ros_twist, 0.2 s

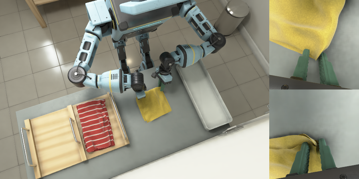R 472 -154 14, 9 8 -99, -100 1 -9, 19. L 475 -11 25, 42 -21 -88, -91 -9 -41, 20. Base. Camera 827 -370 1205, -32 16 -94, 35 93 4

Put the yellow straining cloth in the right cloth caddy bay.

right_twist: {linear: {x: 0.013, y: 0.000, z: 0.003}, angular: {x: 0.00, y: 0.00, z: 0.00}}
right_gripper: {position: 0.013}
left_twist: {linear: {x: 0.003, y: -0.001, z: -0.001}, angular: {x: 0.00, y: 0.00, z: 0.00}}
left_gripper: {position: 0.014}
cmd_vel: {linear: {x: 0.000, y: 0.000}, angular: {z: 0.00}}
